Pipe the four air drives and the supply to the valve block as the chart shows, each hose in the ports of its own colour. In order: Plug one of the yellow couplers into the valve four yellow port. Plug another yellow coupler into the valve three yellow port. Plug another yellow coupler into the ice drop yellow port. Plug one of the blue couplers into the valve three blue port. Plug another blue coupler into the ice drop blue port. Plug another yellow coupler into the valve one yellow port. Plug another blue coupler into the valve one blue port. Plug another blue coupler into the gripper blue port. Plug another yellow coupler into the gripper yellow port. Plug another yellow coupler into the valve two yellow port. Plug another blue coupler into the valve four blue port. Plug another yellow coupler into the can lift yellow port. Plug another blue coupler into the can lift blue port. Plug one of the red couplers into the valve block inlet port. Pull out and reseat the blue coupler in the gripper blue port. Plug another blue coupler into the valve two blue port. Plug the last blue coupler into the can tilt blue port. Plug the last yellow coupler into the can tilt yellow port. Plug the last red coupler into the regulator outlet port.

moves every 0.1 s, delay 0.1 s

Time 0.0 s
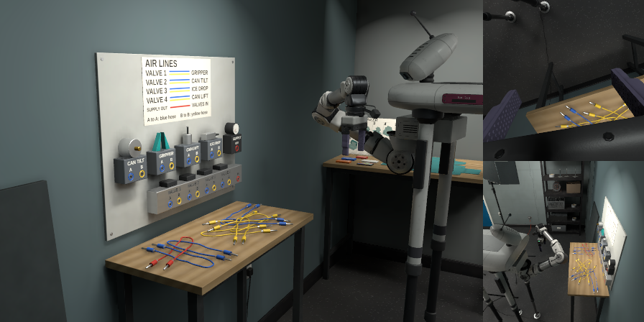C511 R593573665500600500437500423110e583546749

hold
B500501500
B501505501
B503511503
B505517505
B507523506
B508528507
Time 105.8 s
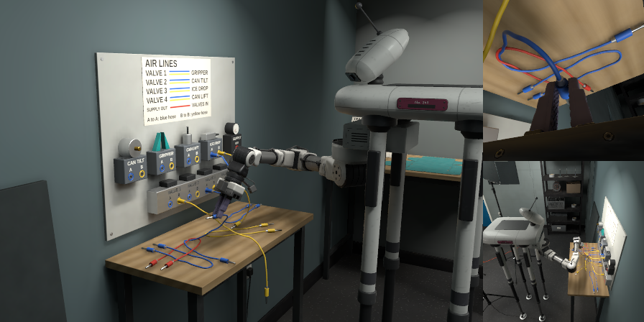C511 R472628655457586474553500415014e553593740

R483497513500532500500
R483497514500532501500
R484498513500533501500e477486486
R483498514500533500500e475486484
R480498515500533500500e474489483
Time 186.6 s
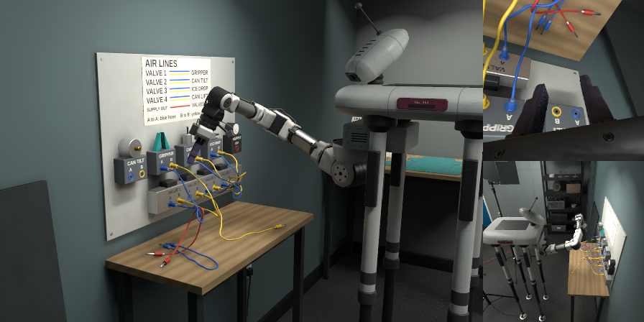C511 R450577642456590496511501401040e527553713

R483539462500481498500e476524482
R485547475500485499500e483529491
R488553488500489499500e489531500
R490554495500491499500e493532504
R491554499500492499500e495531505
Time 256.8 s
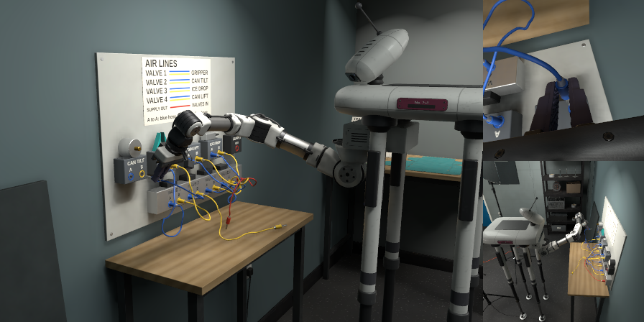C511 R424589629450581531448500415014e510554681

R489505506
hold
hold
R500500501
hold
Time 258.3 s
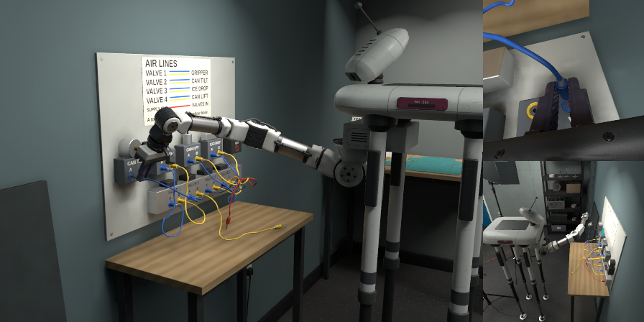C511 R411590637456586526449500414014e507559677

R491500506
R494500504
hold
hold
hold
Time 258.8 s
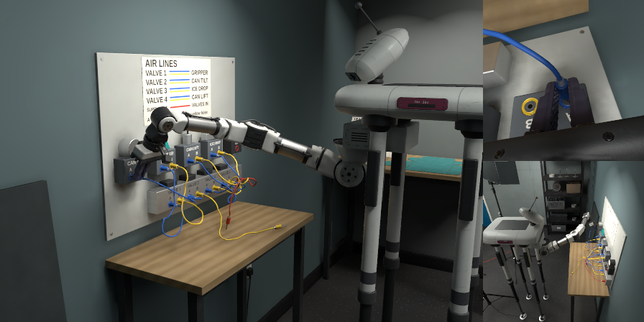C511 R408590639456586526449499414014e506560675

R495500503
R491500506
R488500507
R486501508
R488501507
hold
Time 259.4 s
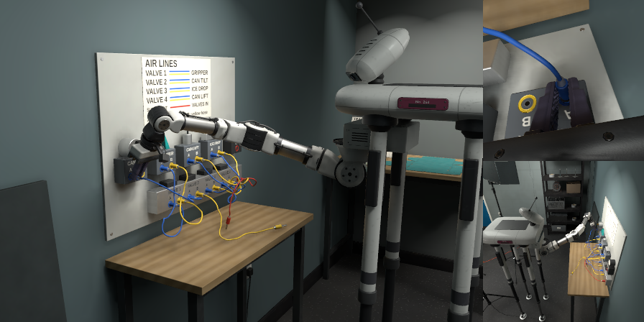C511 R406590640457587526448500414014e505561672

hold
hold
R498500501e502496503
R502500499501500502513
hold
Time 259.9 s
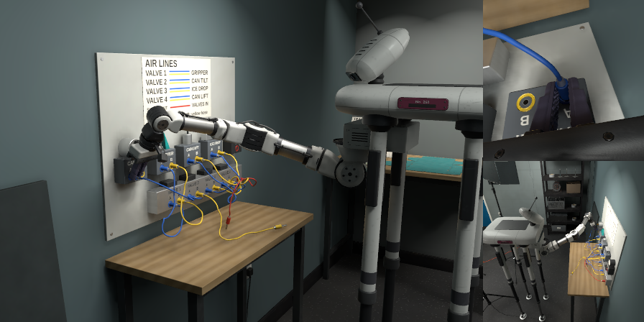C511 R405590640457587526448500414014e505560672

hold
R502499499500500500500
R501499500
hold
hold
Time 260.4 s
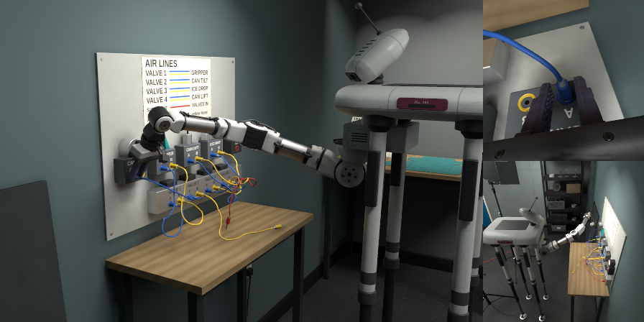C511 R406590640456586526448500414027e506560673

hold
R504494497
R509488494
R519478488
R527473485500500500503
R529475483e508482506
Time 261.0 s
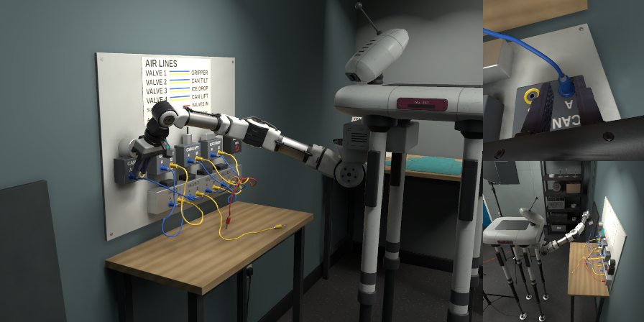C511 R411584637456586526448500414027e507557674

R522484487500500500510
R505497498
R491507507500500500505
R493508508
R507502504
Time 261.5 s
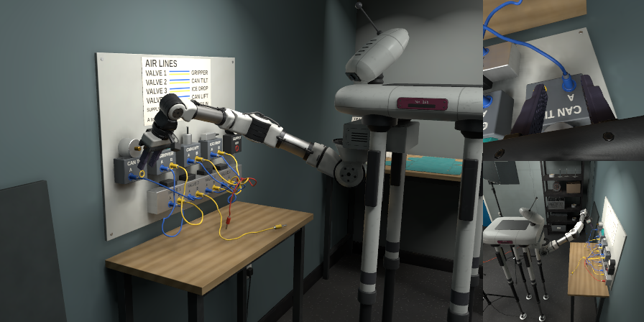C511 R416580635456586526448499414042e508553676

R528493499500501500500
R543489500500502500500e514486526
R553492509500504499500e519484534
R557498521499507497500e523488541
R557503531498509496500e524493545
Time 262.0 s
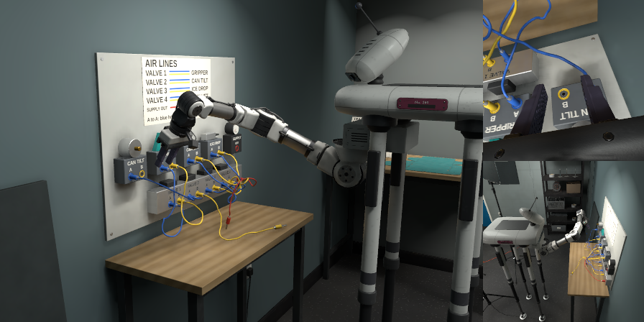C511 R433577637457586528445500416042e513549686

R556506535497510496500e526497546
R554507537498510497500e529499545
R554508538498510497500e531501543
R553508539498510496500e533503541
R553508539497510496500e535504540
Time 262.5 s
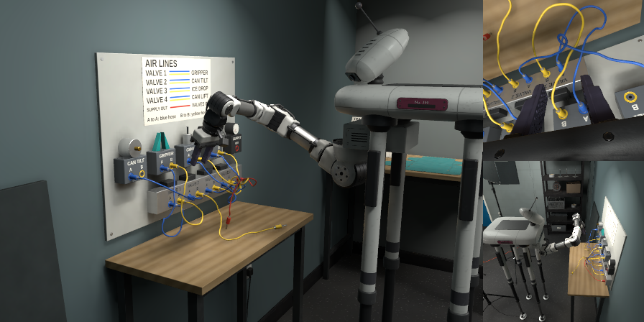C511 R460580654465589531433499426042e527548708

R554508538497510496500e537506538
R554508538497510497500e540507536
R553511538498511497500e542510535
R551515538498513498500e550502531
R550521537499515498500e555496526
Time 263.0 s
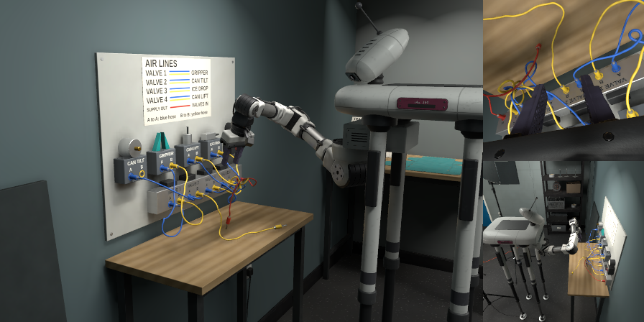C511 R486585673474591532421499439042e546551727

R548526536499517498500e553500522
R545533534500519499500e545509520
R541538533501521500500e539513517
R539542531502522500500e536512514
R537544529502522500500
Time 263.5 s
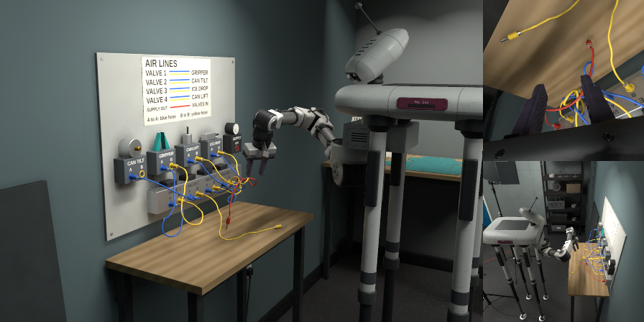C511 R509600690486591538406499466042e570553739

R534546527502522500500
R531547524503522500500
R527549520504522500500
R523550515504522500500
R519549511504520500500
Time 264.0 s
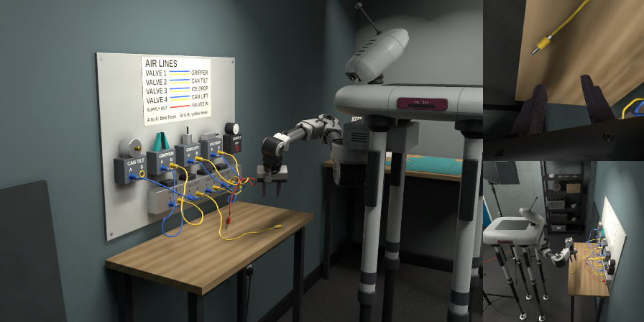C511 R525624703502589545400500504042e583560743

R514546507504518500500e485514502
R510536504503514499500e484502499
R506524502502509499500e486490495
R503511500501504500500e493488496
Re497495498
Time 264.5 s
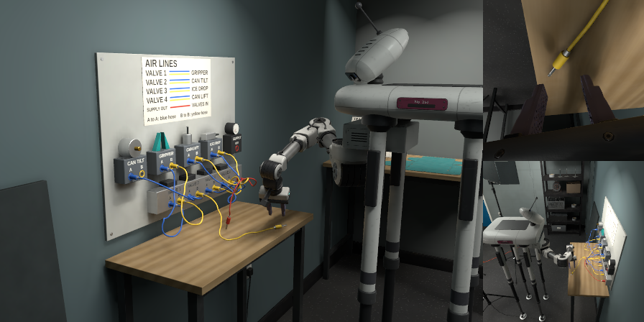C511 R530643706514587548404500529042e577563744

hold
R499500500
hold
R500502501500501500500
R501507503500502500500
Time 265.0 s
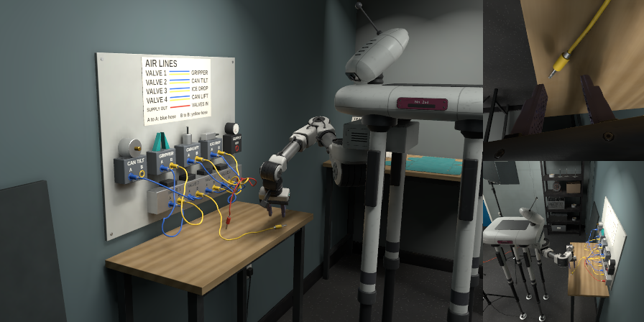C511 R530643706514587548404500529042e576562743

R502514507500503500500
R503522510500505500500
R504526510500505500500
R503526506
R501521503500501500500
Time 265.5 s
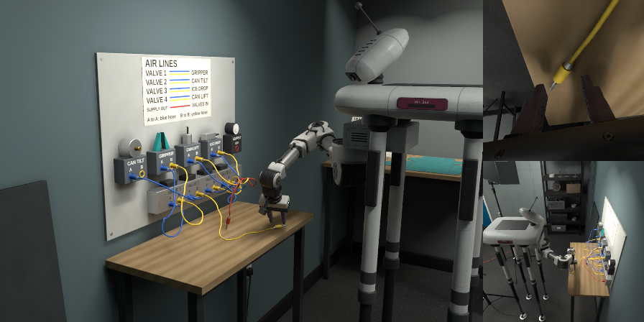C511 R532652709517587547406500535042e577567745

R500516500
R500510500e496504500
hold
R500504500499500500460
hold
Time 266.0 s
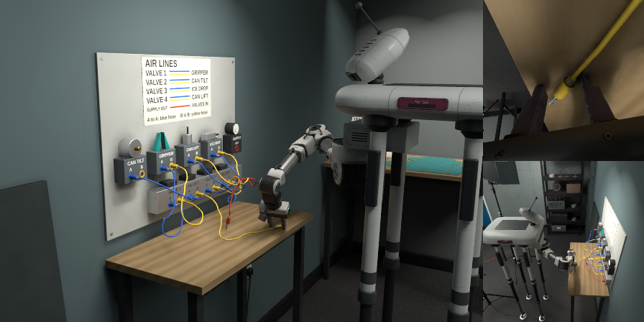C511 R532657710518586547407499536042e575571745

hold
hold
hold
hold
R500504501
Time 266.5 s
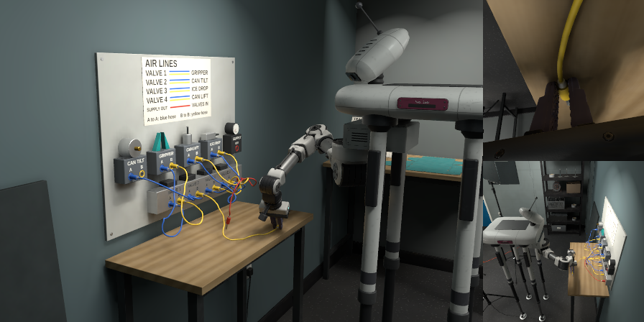C511 R532657709518587547407500536014e575571745

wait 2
R499497500499498500500
R497488499499495500500
R493470495498489501500
R488454490497484501500e513468494
R483445485496480501500
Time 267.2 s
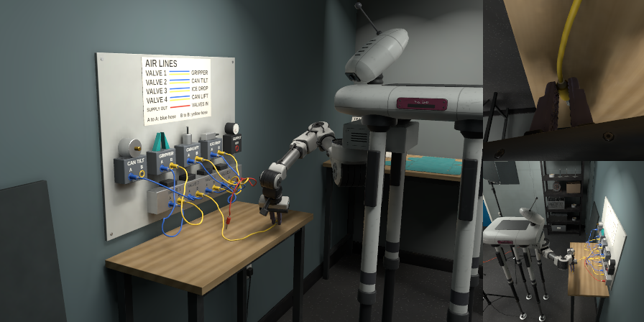C511 R530650708512588546404499526014e577568745

R478444482497478500500
R474445479497477500500
R471446477497476499500
R468448474496475499500e489484492
R465450473497475499500e482486491
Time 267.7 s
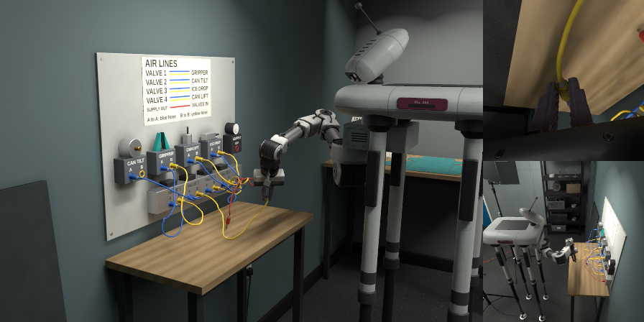C511 R518622698495590542401500488014e580555741

R463452472497476499500e478488491
R462454472498476499500e474490490
R460455472500476500500e471489488
R458456473501477501500e469489485
R456458473502479502500e468488483
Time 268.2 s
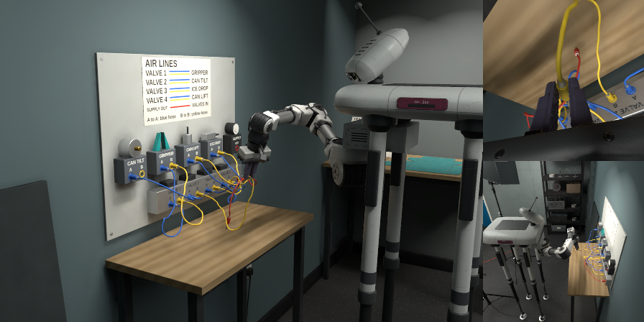C511 R499599684479592534414500448014e568548736

R455461473502480502500e467488480
R453465471503481503500e458500481
R451469469503483504500e454506479
R450476465503485504500e455502474
R450483462503488504500e460494468
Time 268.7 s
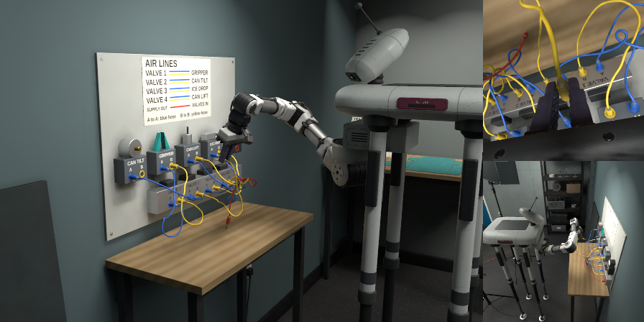C511 R476580670465589529435500424014e549546726

R451491458502491504500e457499464
R451497456501493503500e452511462
R451505455501495503500
R452511456501496503500
R456519462502497503500
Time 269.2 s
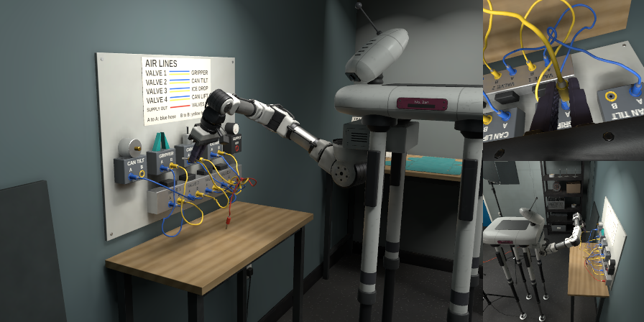C511 R451578648458587527446500416014e527548708

R459525471501498503500
R459528488e481515479
R460527502e487515488
R468519510e492511494
R479511510
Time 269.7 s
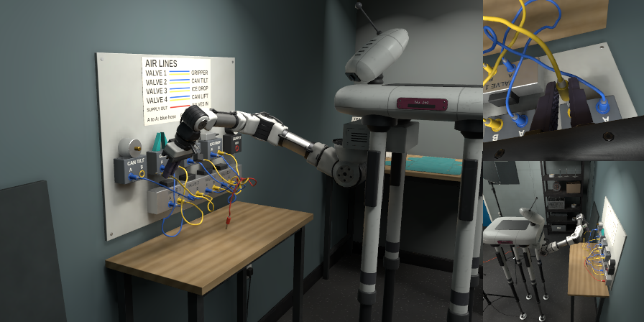C511 R431589640455585527448500414014e514554693

R489504506
hold
hold
hold
R494498506499500498500
R489497511498500496500
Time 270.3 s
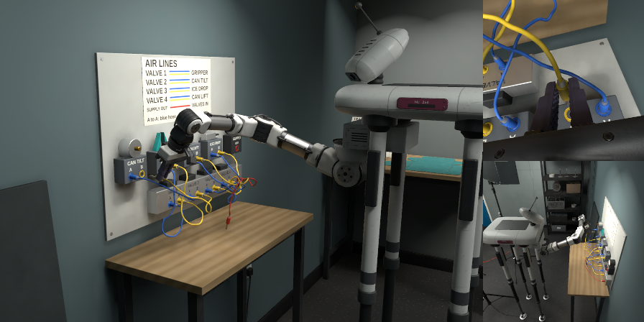C511 R427591642455585527448500414014e513556693

R486497512497500496500
R488499509
R490500506
R492500504
R492500504
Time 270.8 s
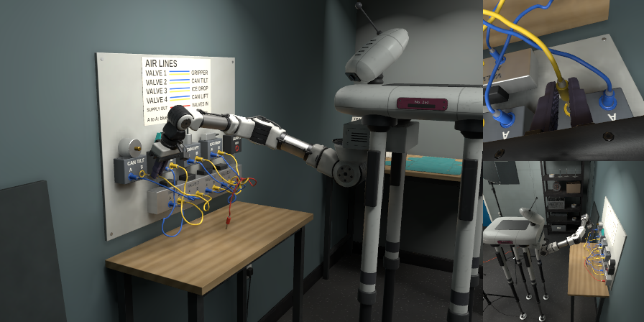C511 R421590647458588524449499414014e512558691

R491500505
R489500507
R489500508
R492500505
hold
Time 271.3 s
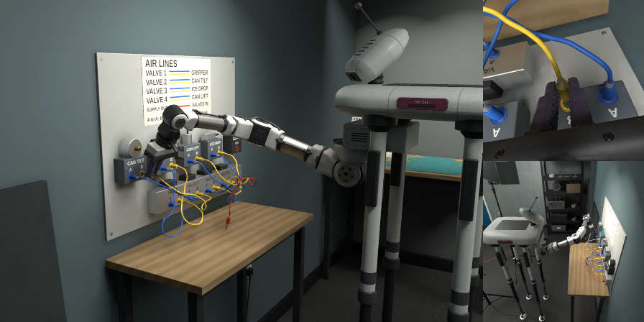C511 R417590649458588524449499414014e510559689

R497500502501500501500
hold
hold
R494500504
R490500506e499498496
R488500508
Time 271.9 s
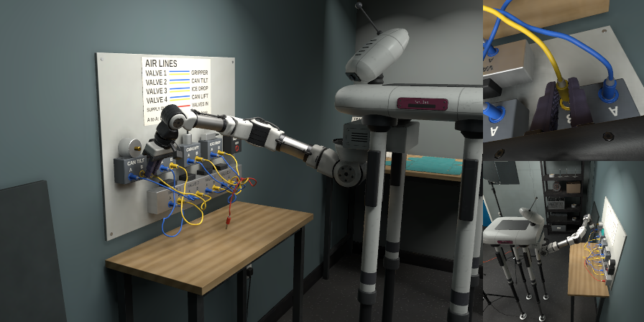C511 R416590650458588525449500414014e510559689

R486501509
R488501508
hold
hold
R498500501
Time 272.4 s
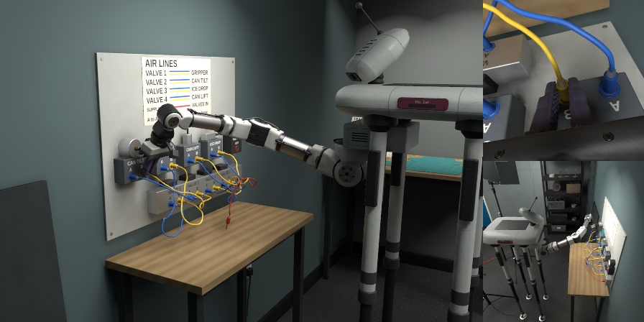C511 R413590652459588524449500414014e509559687

R501500499501500502513
R502500499
hold
hold
hold
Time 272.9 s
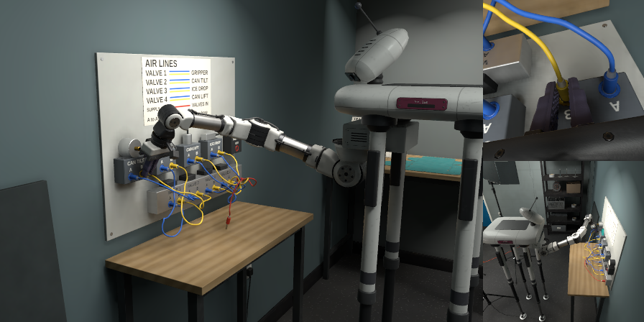C511 R413590652458587525449500414016e510559688

hold
hold
hold
R504494497
R509487495500500501503
R520478491
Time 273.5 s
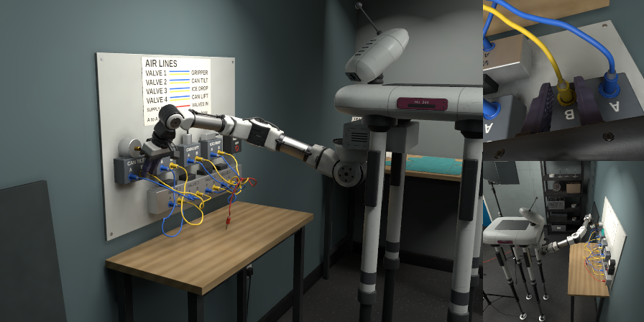C511 R414589651458587525449500414027e510559688

R532474489501500501506e512481510
R543475487500498500500e516479516
R549480489499495498500e519483523
R549487496498486494500
R545494504497478491500
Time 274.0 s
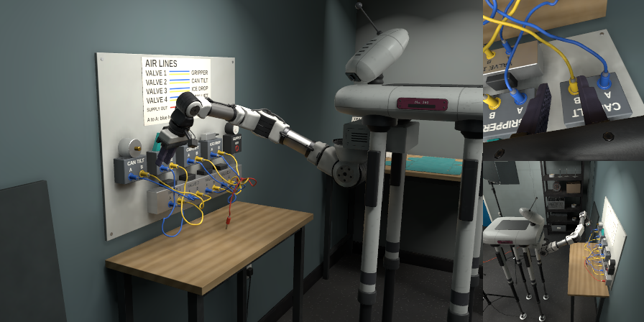C511 R430578646456587523451499413033e516551695

R537499511496473488500
R532503514497471487500
R529504514498470487500e513514526
R529504514499470487500e511512521
R528503515500470487500e508511516
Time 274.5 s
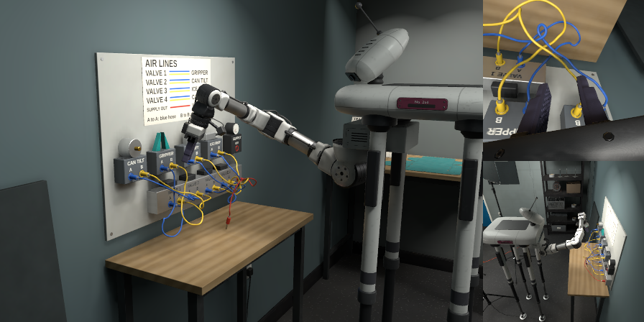C511 R449577650467594503493500400033e525555711

R528503515502470487500
R528505515504470487500e508501509
R528505515505470487500e511492507
R527507516507471488500e510492506
R526510516508471489500e510490505
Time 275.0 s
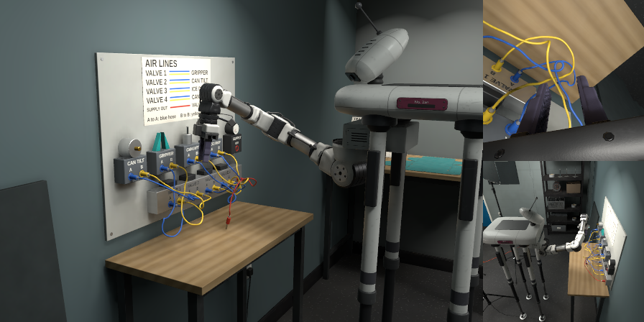C511 R463579657489599495544501410033e530557717

R523516517510472489500e508493504
R521520519512473490500e507494503
R518525520514473491500e509490502
R516528521515473492500e509491503
R516530522517474494500e508497505
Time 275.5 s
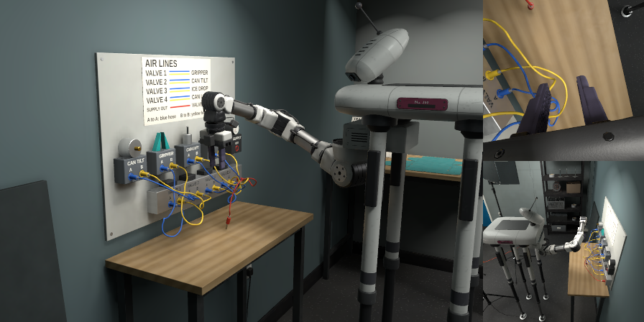C511 R474588666504599512581504442033e534554720

R515532522517475496500e507504508
R515533523518475498500e509504510
R515532523518475499500e511503511
R515533522518475501500e513502511
R514535521518476502500
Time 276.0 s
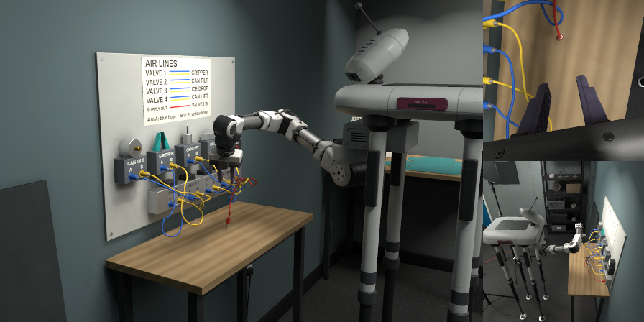C511 R482604678498590543598509484033e538554724

R511539520520480504500
R508544518521484505500
R504547514522491505500
R501548511522496505500
R498547507522500505500e456513467
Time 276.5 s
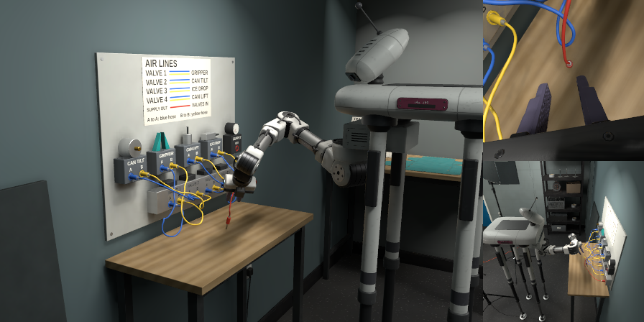C511 R487624687476570568597514520033e539556725

R498545506521502505500e454512459
R498534504517502504500e461508459
R498523503511501503500e474506470
R499511502505501502500e487501483
hold
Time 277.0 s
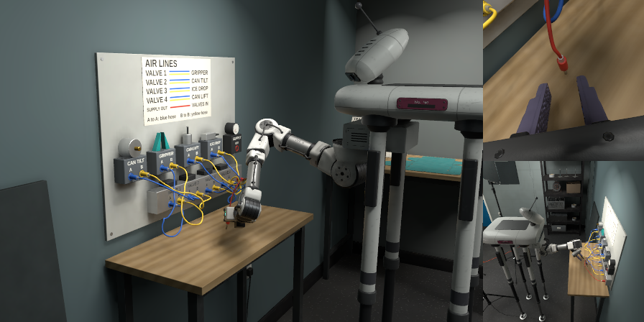C511 R486644690473543586596514523033e519562708

hold
R500500500
hold
R499502502
R498505506501500500500
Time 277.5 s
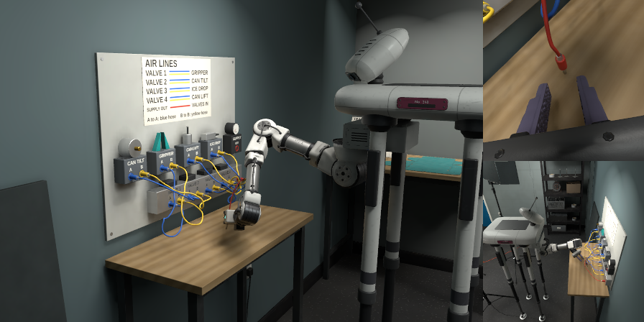C511 R486645691474542587596515522033e518562706

R496509513502500501500
R493514520503500502500
R492513524503500502500
R493507524502500502500
R495500521501500501500
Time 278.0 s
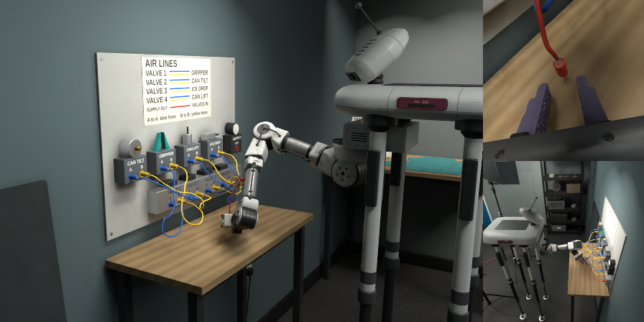C511 R483650699473537589596516523033e519565708

R497497516
R498497510
R499499504
hold
hold
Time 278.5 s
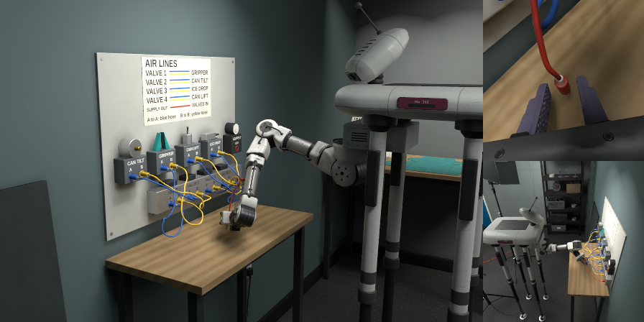C511 R482649705472537589596516523033e522563711

R500500500500500500467
hold
hold
hold
hold
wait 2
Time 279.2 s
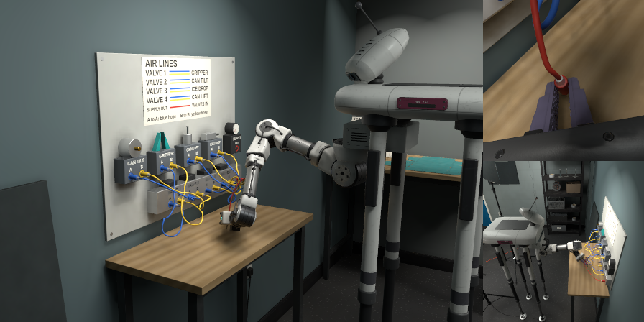C511 R482649705472537589596516523014e522563711

hold
R502493497499501499500
R504485493497503496500e505486499
R508470487492506493500e513472500
R512457483488509491500
R516446481484512490500
R520443482481516491500
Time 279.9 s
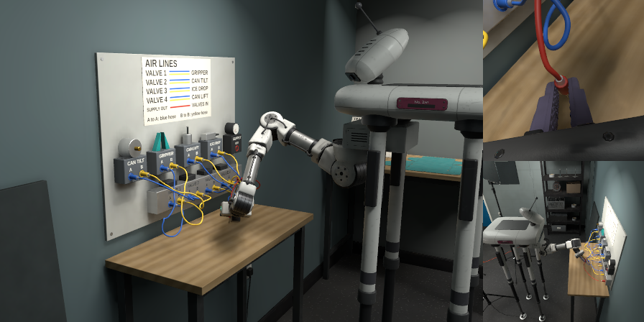C511 R485638700482547586598510515014e526553712

R522441486479519493500e539481524
R524441491477521496500e542489528
R525444497477522500500e546489526
R525446500478523503500e548486521
R524451504478524506500e550491521
